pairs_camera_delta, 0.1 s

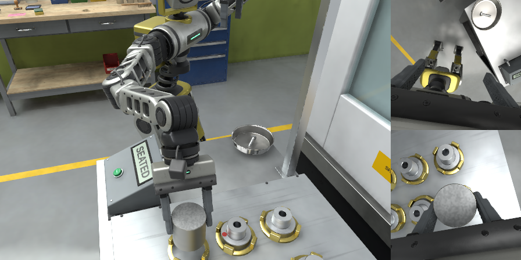R -12 175 566, 10 98 18, -97 13 -19, 65. L 120 -369 993, 0 81 58, -48 51 -71, 110. Camera 677, 0 -81 -58

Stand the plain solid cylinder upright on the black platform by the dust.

R: position x=+1 y=-7 z=-3 rotation rx=-0.2 ry=+0.1 rz=+0.0 grip=-11 | L: position x=+0 y=+0 z=+0
